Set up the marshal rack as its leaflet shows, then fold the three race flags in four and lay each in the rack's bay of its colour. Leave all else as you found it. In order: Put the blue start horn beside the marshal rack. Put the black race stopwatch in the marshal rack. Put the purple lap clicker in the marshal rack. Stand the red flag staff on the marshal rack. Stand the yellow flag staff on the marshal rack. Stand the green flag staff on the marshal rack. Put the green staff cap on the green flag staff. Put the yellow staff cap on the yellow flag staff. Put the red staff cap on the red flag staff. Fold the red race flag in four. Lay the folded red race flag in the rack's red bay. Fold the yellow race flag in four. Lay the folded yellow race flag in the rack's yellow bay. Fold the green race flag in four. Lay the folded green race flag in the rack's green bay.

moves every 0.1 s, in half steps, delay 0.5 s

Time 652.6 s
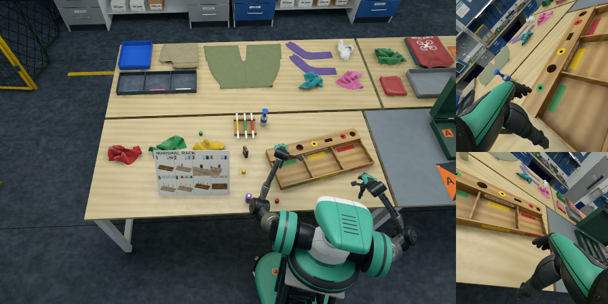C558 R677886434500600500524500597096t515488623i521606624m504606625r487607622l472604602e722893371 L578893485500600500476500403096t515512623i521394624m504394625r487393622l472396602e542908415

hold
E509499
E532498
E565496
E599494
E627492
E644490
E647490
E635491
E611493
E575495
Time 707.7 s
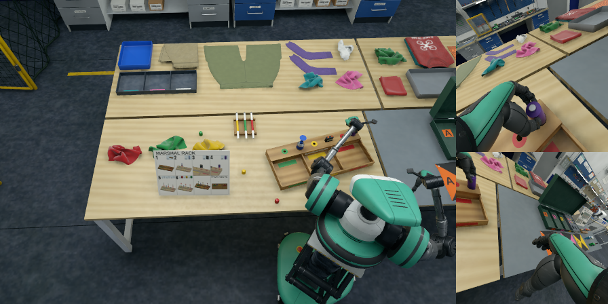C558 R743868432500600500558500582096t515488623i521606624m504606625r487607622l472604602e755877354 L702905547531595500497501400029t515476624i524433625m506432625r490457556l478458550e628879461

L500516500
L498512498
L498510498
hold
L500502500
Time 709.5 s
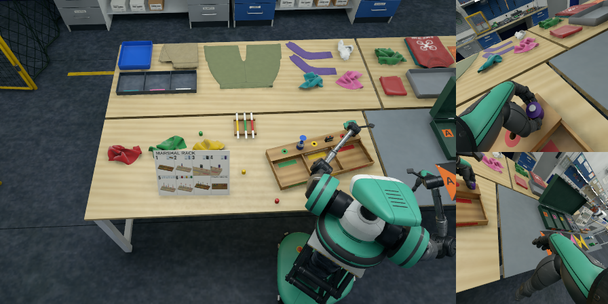C558 R743868432500600500558500582096t515488623i521606624m504606625r487607622l472604602e755877354 L702914547531595500497501400031t516478624i524432625m506432625r490457556l478458550e628881460

Lm500498500r500501504l500501503
Lt500502500i500497500m500497500l501500506
Lt500506500i500494500m500493500r500502503
L500498500r500502503
L500496500r500501503
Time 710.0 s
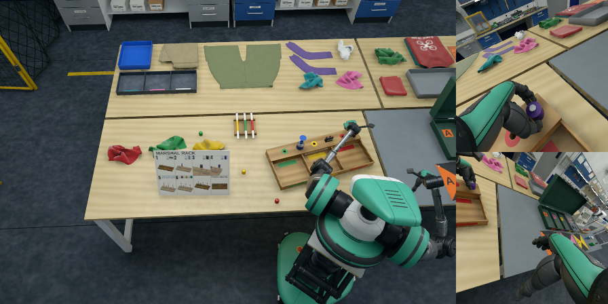C558 R743868432500600500558500582096t515488623i521606624m504606625r487607622l472604602e755877354 L702914546531595500497501400042t515483624i524426625m507426625r490458557l478459552e628881460

L500494500r500500502l500500501
L500494500
Lr500499502
hold
hold
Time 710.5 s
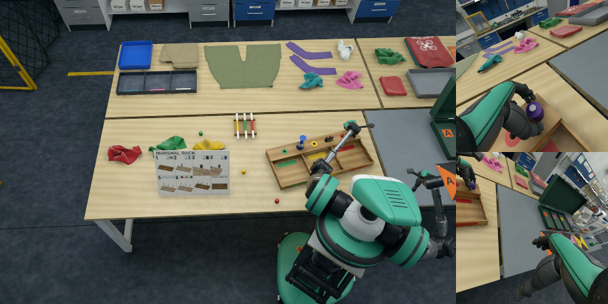C558 R743868432500600500558500582096t515488623i521606624m504606625r487607622l472604602e755877354 L701914546531595500497501400053t515487624i524419625m507419625r490461563l479461559e628881460

L494480499
L486458497t500499500i499501500
L477438494500498500500i499500500m500501500
L471432487500496500500t500497500i500503500m500503500
L462432475498492502500t500497500i500502500m500501500
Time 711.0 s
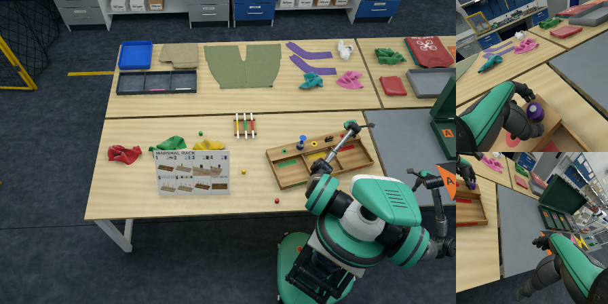C558 R743868432500600500558500582096t515488623i521606624m504606625r487607622l472604602e755877354 L702913547531595500497501400056t515489624i524418625m507417625r490460566l479461560e628881460

L454436464498488504500t500492500i500504500m500503500r500500498l500500498
L454438456498486504500t499496500i500503500m500504500r501500500l500501500
L454440454498486504500t500496500i500502500m500503500r500500499e472508501
L454438454498486504500t499500500i500502500r500500501l500500501
L452440458496486504500t500497500i500504500m500505500
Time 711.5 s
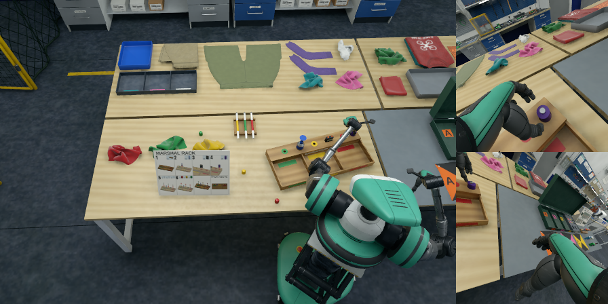C558 R743868432500600500558500582096t515488623i521606624m504606625r487607622l472604602e755877354 L697901545531595501499501400053t516487624i524420625m507419625r490460566l479461560e625881461

L456448462496488504500t500497500i500504500
L463456467498490502500t500496500i500504500m500505500
L472466475498492502500i500501500m500501500
L480472482498494502500t500492499i500504500m500503499r500500498l501500498
L489484489498496502500t500499500i500500501m500501500r499500500l501500500
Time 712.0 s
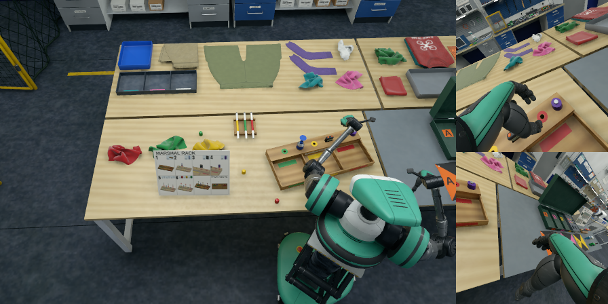C558 R743868432500600500558500582096t515488623i521606624m504606625r487607622l472604602e755877354 L685885534528596504511501401044t515482624i524424625m507422625r490460566l479461560e618884460

Lt500494499i500503500m500504500r500500499l500500499
L500500500t500503501i500499500m500500501r500500501l500500501
hold
Li500499500
Lt500502500m500499500
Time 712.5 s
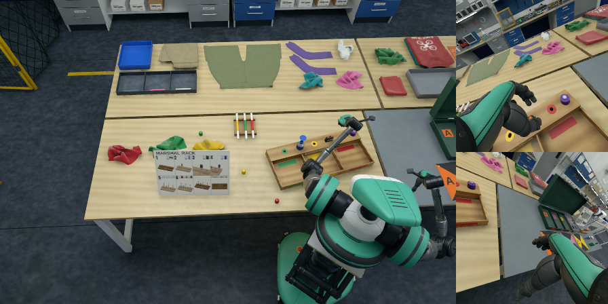C558 R743868432500600500558500582096t515488623i521606624m504606625r487607622l472604602e755877354 L677876528526596505519500402032t515475624i524429625m507429625r490460565l479461559e616884461

B500500499
B496503493
B490508483
B482515470
B476521458
B470527446
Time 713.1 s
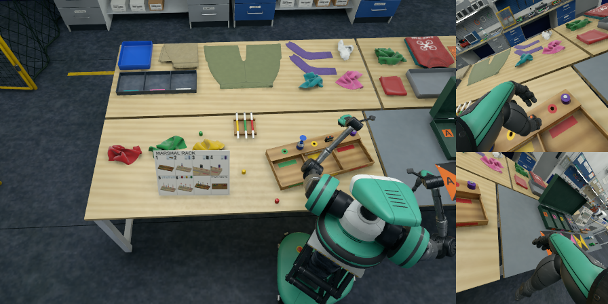C558 R743868432500600500558500582096t515488623i521606624m504606625r487607622l472604602e755877354 L677876527526597505519500402034t515478625i524429625m507429625r490460566l479461560e616884461

B465532437
B461535429
B458538424
B457540421
B456540421
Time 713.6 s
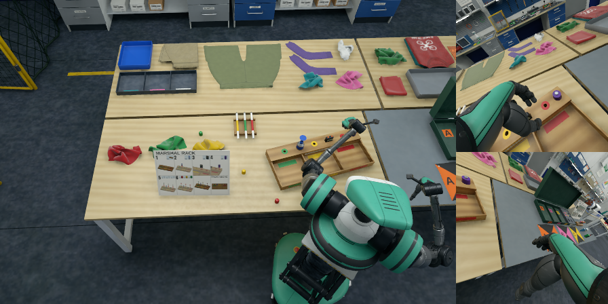C558 R740868419500600500565500576096t515488623i521606624m504606625r487607622l472604602e746877344 L682876521526597502510500400034t515478624i524429625m507429625r490460566l479461560e615884461

B457539423
L501500502 B460537428
B464534434
B468528443
B473523453
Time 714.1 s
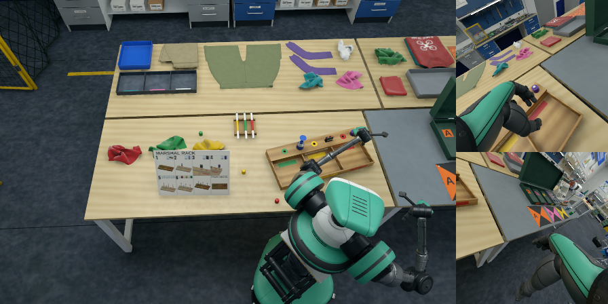C558 R723868389500600500583500556096t515488623i521606624m504606625r487607622l472604602e712877315 L694875502526597496484500401034t515478624i524429625m507429625r490460566l479461560e614884461

B480517465
B487511477
hold
hold
hold
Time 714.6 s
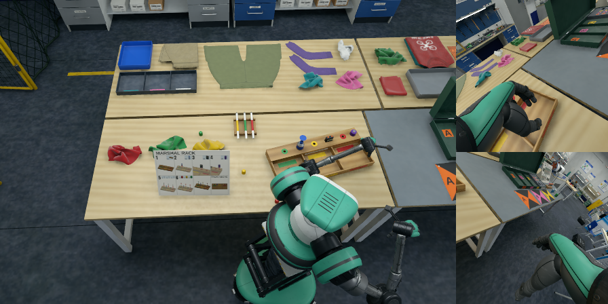C558 R701868366500600500593500536096t515488623i521606624m504606625r487607622l472604602e672877296 L699875483524596490462500408034t515478624i524429625m507429625r490460566l479461560e612883461

hold
hold
hold
hold
hold
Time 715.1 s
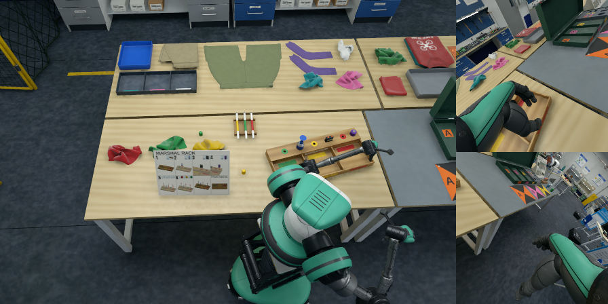C558 R696868361500600500595500531096t515488623i521606624m504606625r487607622l472604602e659877292 L700876478524597489457500410034t515478624i524429625m507429625r490460566l479461560e612883461

L481498515500492500500
L459496532500484497500
L435496548500476497500
L423496555500470497500
L418496561500468497500
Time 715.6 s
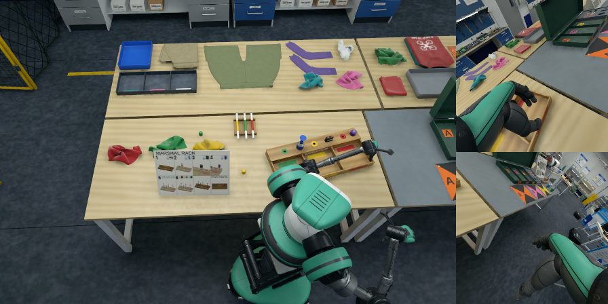C558 R696868362500600500595500531096t515488623i521606624m504606625r487607622l472604602e659877292 L700875478524596489457500410034t515478624i524429625m507429625r490460566l479461560e612883461

L418496561500468497500
L416496559499468499500
L415496558499466499500
L416494559500466497500e475520493
L418494561500468497500e504532456
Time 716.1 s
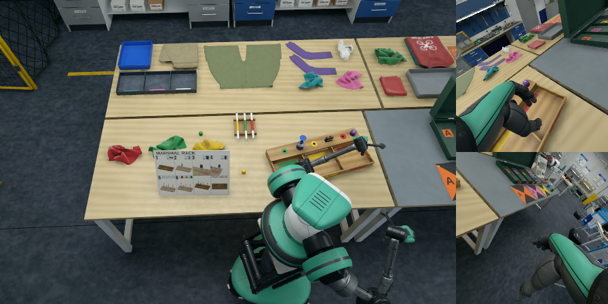C558 R696868362500600500595500531096t515488623i521606624m504606625r487607622l472604602e659877292 L687875488528596493474501404034t515478624i524429625m507429625r490460566l479461560e606886464

L416498559499468499500e517532444
L415500558500466500500e512522460
L415500558501466499500e498512483
L416500559501466499500e490508498
L416500557500466500500e489504502
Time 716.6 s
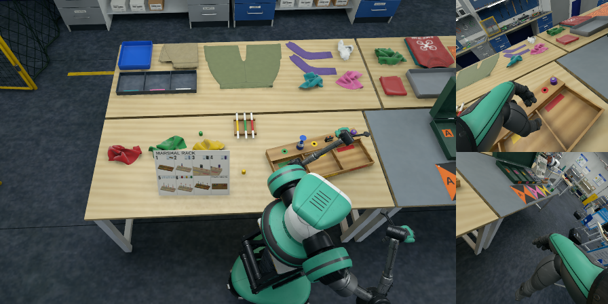C558 R696868362500600500595500531096t515488623i521606624m504606625r487607622l472604602e659877292 L666873504532595501502501400034t515478624i524429625m507429625r490460566l479461560e595890467

L418504552499466501500e491504502
L418508547499466501500e493504498
L417514542498464504500e502506490
L420514540498464504500e522502480
L423512540498464504500e540496475
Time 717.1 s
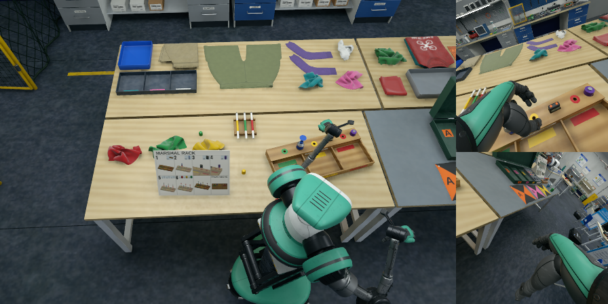C558 R696868361500600500595500531096t515488623i521606624m504606625r487607622l472604602e659877292 L645873519533594510530500405034t515478624i524429625m507429625r490460566l479461560e596896459

L422512538498464504500e538490482
L422512538497464506500e532486490
L419512541497464506500e520486504
L417512542498464504500e521482508
L417514542498464504500e513482515
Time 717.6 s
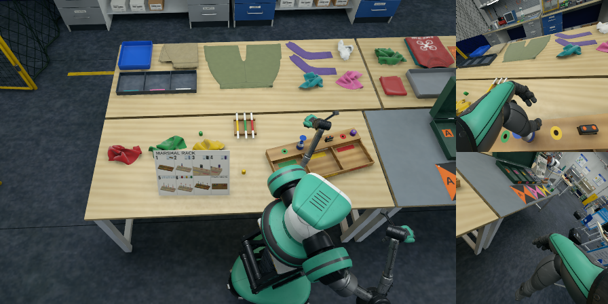C558 R696868362500600500595500531096t515488623i521606624m504606625r487607622l472604602e660877292 L624876531527595517557499418034t515478624i524429625m507429625r490460566l479461560e597897457

L420514540497464503500e519478515
L420516540497464503500e522472518
L419520538496466504500e517472522
L417526537491470505500e497478532
L415534537488474505500
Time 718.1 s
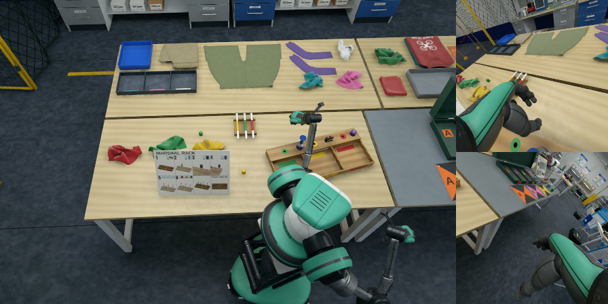C558 R696868362500600500595500531096t515488623i521606624m504606625r487607622l472604602e659877292 L603879542518596522580499439034t515478624i524429625m507429625r490460566l479461560e604893456

L413540535487476504500
L413542535487478504500
L415540534487478504500
L416540532487478504500
L415540534487476504500
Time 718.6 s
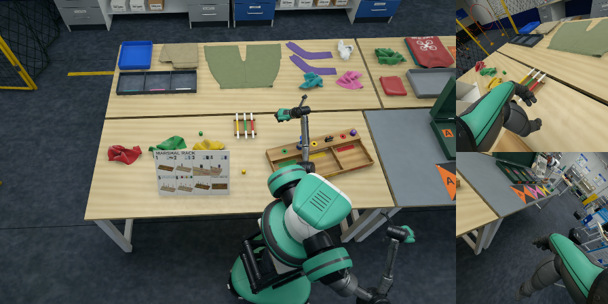C558 R696868361500600500595500531096t515488623i521606624m504606625r487607622l472604602e659877292 L582884551509597520593499464034t515478624i524429625m507429625r490460566l479461560e607887462

L415542537487476504500
L413542538487478504500
L418542534490480504500t500499500
L442546528494484503500
L469552522496492501500m500501500
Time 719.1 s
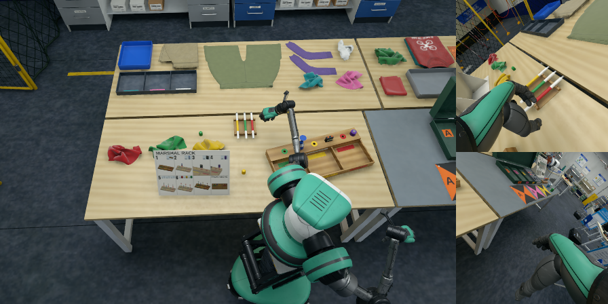C558 R696868361500600500595500531096t515488623i521606624m504606625r487607622l472604602e659877292 L560895560503599510599498484034t515478624i524429625m507429625r490460566l479461560e598883473

L491550517499498501500i500501500
L498540513
L501522507
hold
L500500500
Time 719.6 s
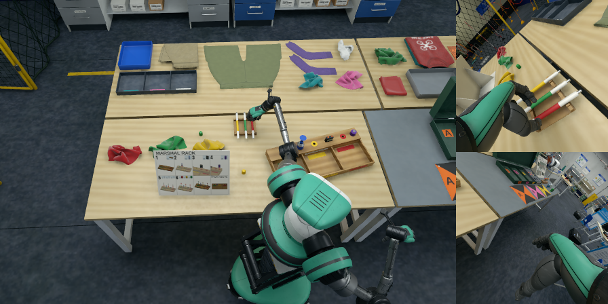C558 R696868362500600500595500531096t515488623i521606624m504606625r487607622l472604602e659877292 L542907568500600500600500501034t515477624i524429625m507429625r490460566l479461560e585875485

L500500500
hold
L500504500t500499500
L500512500
L500522500t500497500i500501500m500502500
L497530500t500493499i500503500m500504499r500500498l500500498
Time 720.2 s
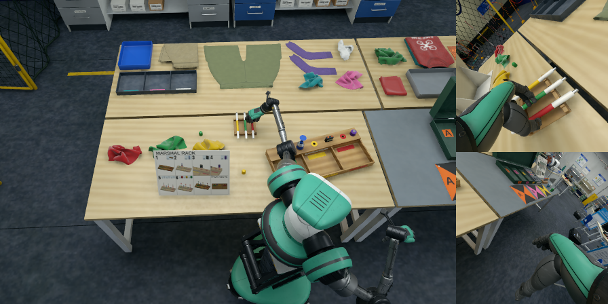C558 R696868361500600500595500531096t515488623i521606624m504606625r487607622l472604602e660877293 L541914570500600500600500501033t515477624i524430625m507430625r490460566l479461560e581874486

L497532500t500498500i500501500m500501500r500500501l501500500
L499528501t500501500i500501500r500500501l500500501
L500522500m500499500r500500501l500500501
L499516501
L500512500
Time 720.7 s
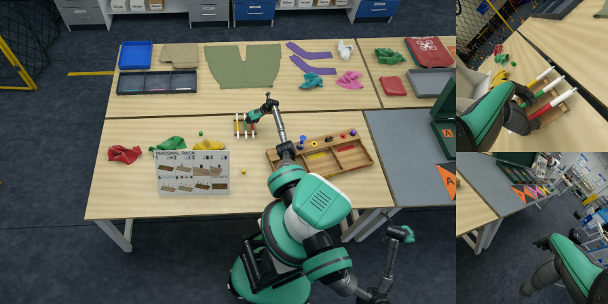C558 R696868362500600500595500531096t515488623i521606624m504606625r487607622l472604602e660877293 L541917570500600500600500501030t515475624i524430625m506431625r490460566l479461560e581874486

hold
hold
hold
Lt500497500i500503500m500502500
Lt500495500i500505500m500504500
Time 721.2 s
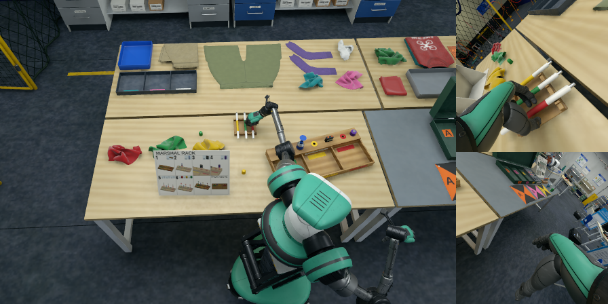C558 R696868362500600500595500531096t515488623i521606624m504606625r487607622l472604602e660877293 L541923570500600500600500501029t515475624i524432625m507431625r490460566l479461560e579875486

Li500505500
Lt500496500i500505500m500504500
Lt500496500i500505500m500504500
Lt500496500i500505500m500504500
Lt500496500i500505500m500504500
Lt500496500i500505500m500504500
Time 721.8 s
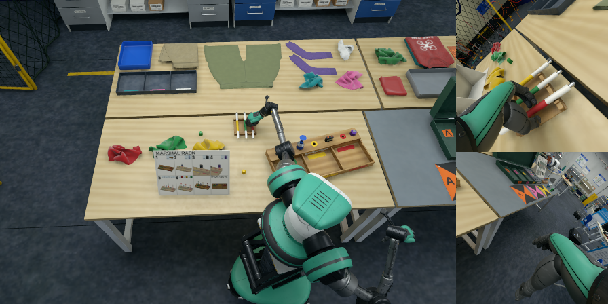C558 R696868362500600500595500531096t515488623i521606624m504606625r487607622l472604602e660877293 L541924570500600500600500501022t515472624i524435625m507434625r490460566l479461560e579875486

Lt500501500i500500499m500504501
Li500500499m500505500
Lt501488497i499507498m499503498r500500499l500500499
Lt502477492i498512497m499507496r500500497l500500497
Lt503469487i497516494m499511493l501500497
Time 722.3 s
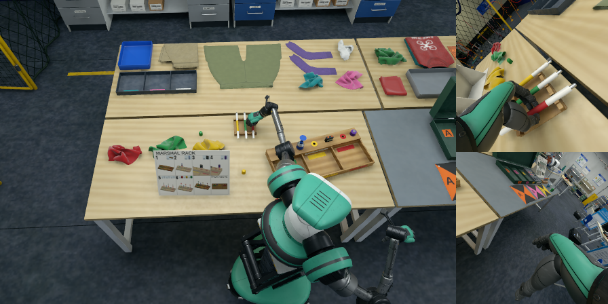C558 R696868362500600500595500531096t515488623i521606624m504606625r487607622l472604602e660877293 L541924570500600500600500501012t515467625i524441626m506440625r490460566l479461560e579875486

Lr500500497
L500490500t503472488i496517493m499513493r500500497l501499498
L499472499l501500498
L499452499r500500497l500500498
L499436499m500512494r500500497l500500498
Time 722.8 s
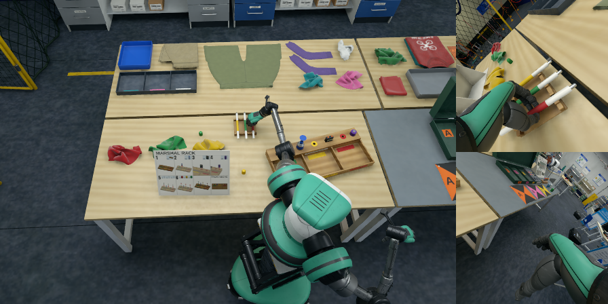C558 R696868362500600500595500531096t515488623i521606624m504606625r487607622l472604602e660877293 L541924570500600500600500501009t515465624i524442626m506442625r490460564l478461558e579875486

L497430500
L497434500r500499497l500499498
L499454499
L500478500
L500494500r500499499l500499499
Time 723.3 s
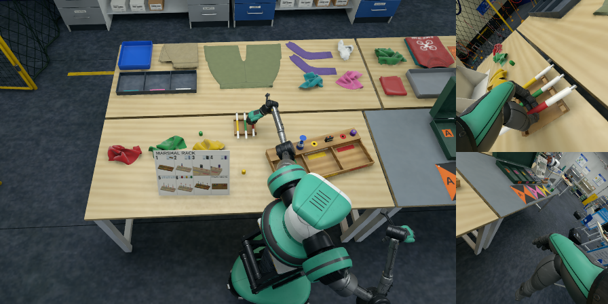C558 R696868362500600500595500531096t515488623i521606624m504606625r487607622l472604602e660877293 L541917570500600500600500501008t514465624i523443626m505442625r490460560l479461555e580875486

hold
hold
Lr499499499l500499499
Le518488502
Le534476505
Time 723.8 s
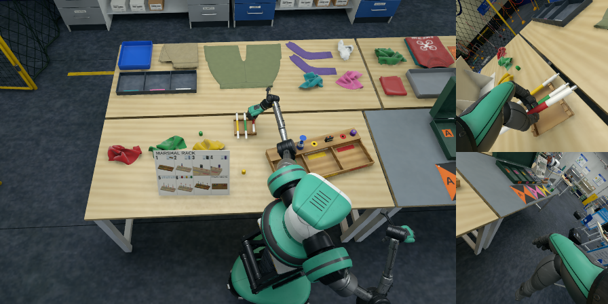C558 R696868361500600500595500531096t515488623i521606624m504606625r487607622l472604602e660877293 L540906570500600500600500501008t514465624i523443626m506442625r490459557l479459552e581872487

Le539468505
Le537466505
Le532464506
Le529462506
L507492502504502499500e534472499
L518484502511506498500e542488489
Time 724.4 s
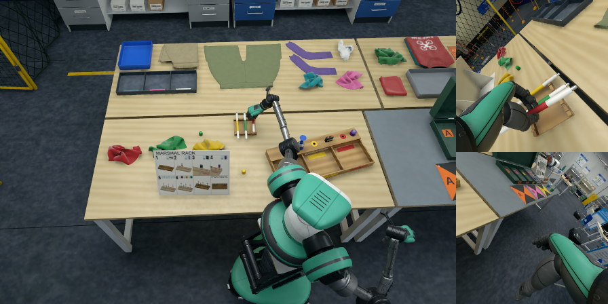C558 R696868362500600500595500531096t515488623i521606624m504606625r487607622l472604602e659877292 L540906570500600500600500501008t514465624i523443626m506442625r490458556l478458551e585869487

L531472504519512497500
L538462506524518494500
L544458507529520493500
L546456507529520493500
L548456508529520493500
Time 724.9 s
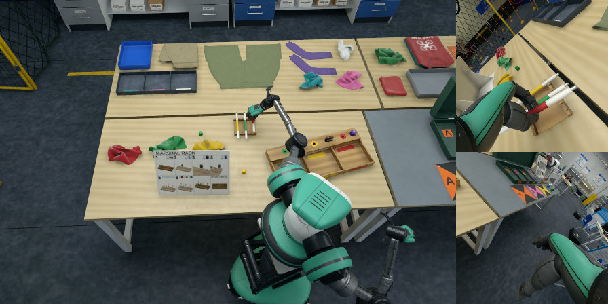C558 R696868362500600500595500531096t515488623i521606624m504606625r487607622l472604602e659877292 L541905571501600502600499500008t514465624i523443626m506442625r490458556l478458551e593861488

L546458509529520493500
L543458509529520493500
L542460508529520493500
L542458508529520493500
L542460508527520492500
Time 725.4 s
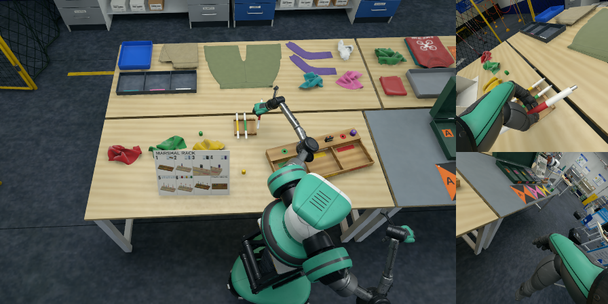C558 R696868361500600500595500531096t515488623i521606624m504606625r487607622l472604602e659877292 L552895573508597523599495484008t514465624i523443626m506442625r490458556l478458551e607861481

L541460509527520492500
L542460511529520493500
L543460512530520492500
L545460511529520490500
L552464504528516486500e523496474
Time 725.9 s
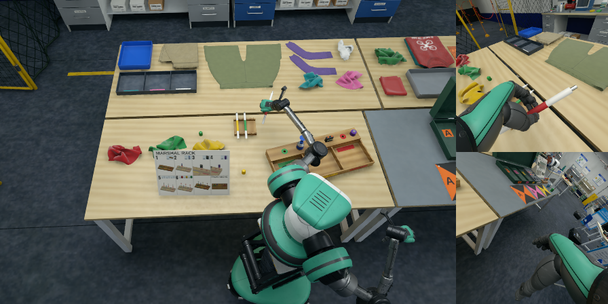C558 R696868362500600500595500531096t515488623i521606624m504606625r487607622l472604602e659877292 L564884576520587544594496466008t514465624i523443626m506442625r490458556l478458551e617860474

L563468495528512483500e529496466
L571470490527512479500
L571470487527512479500
L573472488527510476500
L571474490527510476500
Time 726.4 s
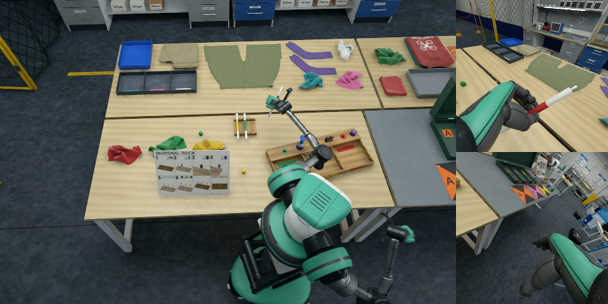C558 R696868362500600500595500531096t515488623i521606624m504606625r487607622l472604602e659877292 L575874579535572559586499449008t514465624i523443626m506442625r490458556l478458551e623859468

L573474491525510477500
L574474493527512479500t505473489i497517493r500499500
L575474494527512479500
L574474495527510479500e495546467
L575474494528510477500e483564469
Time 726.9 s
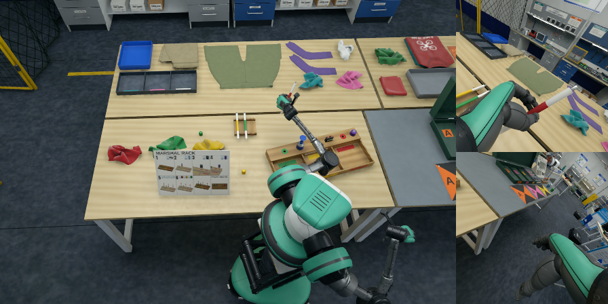C558 R696868361500600500595500531096t515488623i521606624m504606625r487607622l472604602e660877293 L594865577553549569581497441008t514465624i523443626m506442625r490458556l478458551e630860458

L574476493527512476500e470574473
L574476493527512476500e464574478
L573474494527510479500e457570485
L574482487525508480500e473548482
L576486483522506483500
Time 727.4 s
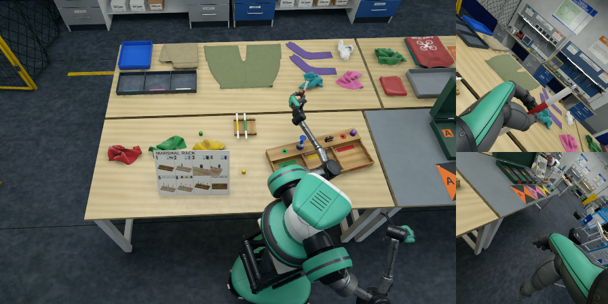C558 R696868361500600500595500531096t515488623i521606624m504606625r487607622l472604602e660877293 L613858575566521572574497433008t515465624i522443626m506442625r490457556l478458551e632866449

L578502470512498489500
L580512457503488497500
L585524445497480503500
L586526444496478504500
L572522454496484504500
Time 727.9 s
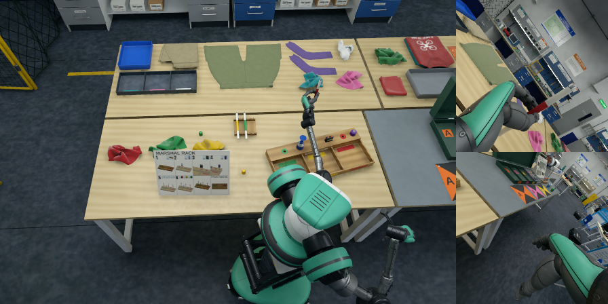C558 R696868362500600500595500531096t515488623i521606624m504606625r487607622l472604602e659877292 L632851573573492568568499426008t515465624i522443626m506442625r490457556l478458551e624882443

L544514471497490503500
L522510486499494501500t504473488m499510495
L518506490499496501500
L520504490499496501500
L518500490500494500500e503494492
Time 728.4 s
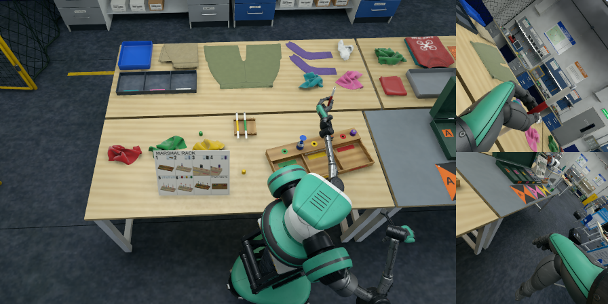C558 R696868361500600500595500531096t515488623i521606624m504606625r487607622l472604602e659877292 L652856561564491576576499435008t515465624i522443626m506443625r490457556l478458551e634872428

L516502488500496500500e496512493
L516506488499496501500e490524495
L518506490499496501500e489524497
L526510484497494500500t503473489i499518492e486528496
L551516470496488501500e485534495
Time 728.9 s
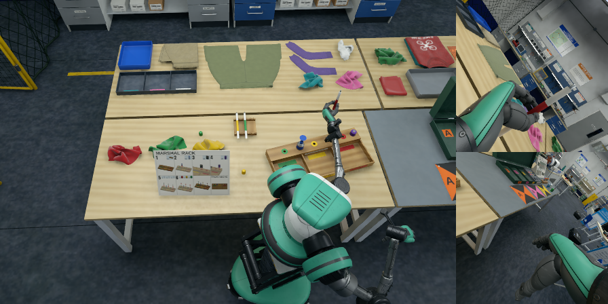C558 R696868362500600500595500531096t515488623i521606624m504606625r487607622l472604602e659877292 L659858557560492579580500440008t514465624i521443626m505443625r490457556l478458551e638864422

L576522453496482504500e483536499
L589526447494480505500i496515494m500511495e484532512
L586530446496480504500e486524526
L573542456497484503500e488520538
L553554466497488503500e486520542
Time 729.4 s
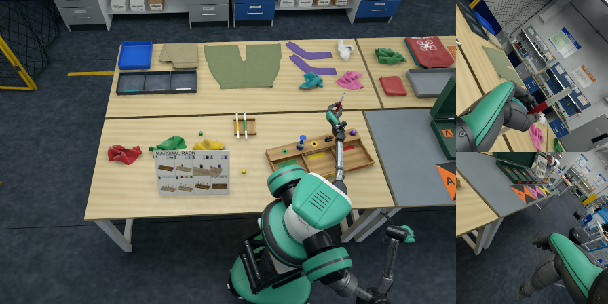C558 R696868362500600500595500531096t515488623i521606624m504606625r487607622l472604602e659877292 L664859554556494582583499443007t514465624i524443626m505442625r490457556l478458551e636869421

L528562483t506472488i497515493e480528540
L509564495500498500500e476532533
L499556501e477530529
L499540501e482522522
L499520501
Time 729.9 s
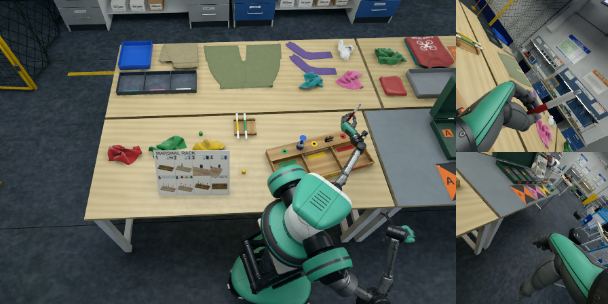C558 R696868361500600500595500531096t515488623i521606624m504606625r487607622l472604602e659877292 L684868542543499591591500457008t513465624i524444625m505442625r490457556l478458551e632876424

hold
L500498500t507472488
hold
hold
L500502500499500499500
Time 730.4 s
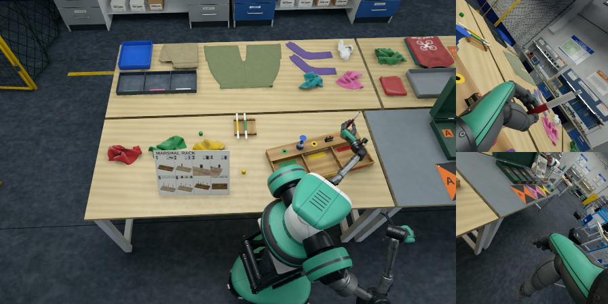C558 R696868362500600500595500531096t515488623i521606624m504606625r487607622l472604602e659877292 L686882540540500591591500460007t513465624i524445625m505442625r490457556l478458551e627882432

L499508499497500494500
L499514499496500490500e496506504
L497518497495500488500e491508505
L497518497495500488500e493508504
L496514498495500488500e493506501
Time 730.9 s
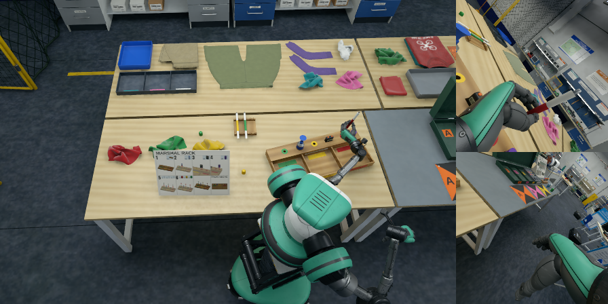C558 R696868362500600500595500531096t515488623i521606624m504606625r487607622l472604602e659877292 L686882540541500591591500459007t513465624i524444625m506442625r490457556l478458551e626883433

L496512498495500491500e494508503
L499508499496500493500t508472489i496516493e496506504
hold
L500502500
hold
